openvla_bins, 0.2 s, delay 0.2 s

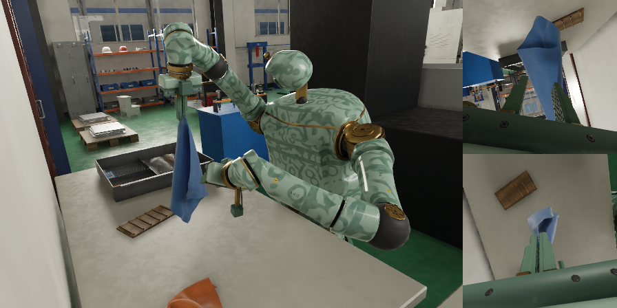R -147 -114 897, -6 86 51, 85 -23 48, 2. L -55 77 844, -47 20 86, -87 -25 -42, 38. Base. Camera 570, -7 -94 -32

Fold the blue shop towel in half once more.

128 127 127 134 127 131 0 131 134 125 139 127 124 87 128 128 128
